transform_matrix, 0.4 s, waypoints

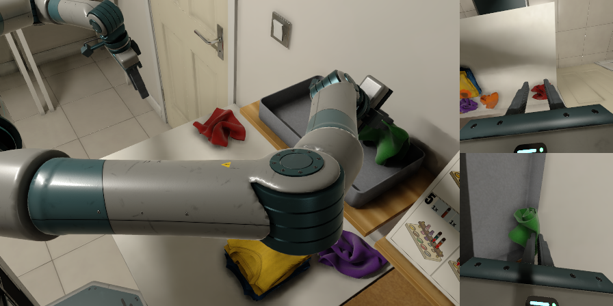R 850 -326 488, 77 0 -64, 64 0 77, 7. L 484 272 344, 21 0 -98, 0 100 0, 40. Base. Camera 176 -716 1115, 37 58 -73, 84 -54 0
right matrix: -0.001 0.640 0.768 0.850 1.000 -0.004 0.005 -0.326 0.006 0.768 -0.640 0.488; gripper: 0.007
left matrix: -0.978 0.002 0.208 0.484 0.001 1.000 -0.004 0.272 -0.208 -0.004 -0.978 0.344; gripper: 0.040
base: 0.000 0.000 0.000

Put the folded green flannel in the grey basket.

right matrix: 0.002 0.820 0.572 0.781 1.000 -0.008 0.007 -0.326 0.010 0.572 -0.820 0.449; gripper: 0.005
left matrix: -0.978 0.002 0.207 0.484 0.001 1.000 -0.004 0.272 -0.207 -0.004 -0.978 0.343
